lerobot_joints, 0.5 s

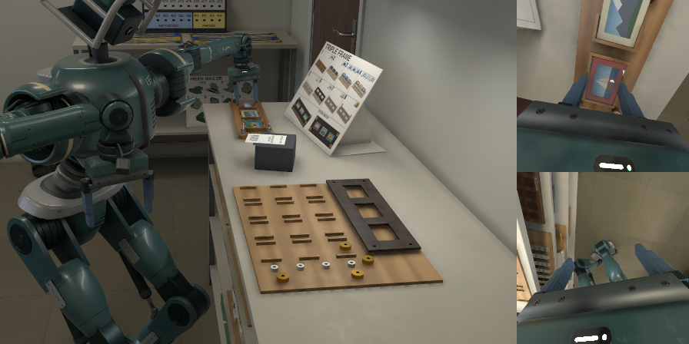R joints 118 72 -100 131 -73 97 -95, 320 -273 939, 0 0 -100, -44 -90 0, 110. L joints 95 121 -88 37 -89 90 -136, -56 809 846, 13 2 -99, -78 -62 -11, 56. Torso joints 280. Base. Camera 1120 -1107 1513, -46 80 -39, 86 51 3
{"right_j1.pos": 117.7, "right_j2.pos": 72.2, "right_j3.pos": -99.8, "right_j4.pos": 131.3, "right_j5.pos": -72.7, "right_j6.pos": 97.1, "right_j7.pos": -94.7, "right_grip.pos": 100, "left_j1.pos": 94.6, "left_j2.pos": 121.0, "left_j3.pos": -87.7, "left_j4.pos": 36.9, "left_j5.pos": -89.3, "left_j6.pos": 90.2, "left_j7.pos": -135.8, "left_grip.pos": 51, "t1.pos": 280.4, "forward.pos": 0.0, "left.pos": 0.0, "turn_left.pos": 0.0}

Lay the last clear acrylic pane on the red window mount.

{"right_j1.pos": 117.7, "right_j2.pos": 72.2, "right_j3.pos": -99.8, "right_j4.pos": 131.3, "right_j5.pos": -72.8, "right_j6.pos": 97.1, "right_j7.pos": -94.7, "right_grip.pos": 100, "left_j1.pos": 93.5, "left_j2.pos": 121.2, "left_j3.pos": -90.5, "left_j4.pos": 40.5, "left_j5.pos": -91.3, "left_j6.pos": 88.5, "left_j7.pos": -132.5, "left_grip.pos": 43, "t1.pos": 280.4, "forward.pos": 0.1, "left.pos": -0.1, "turn_left.pos": 0.0}
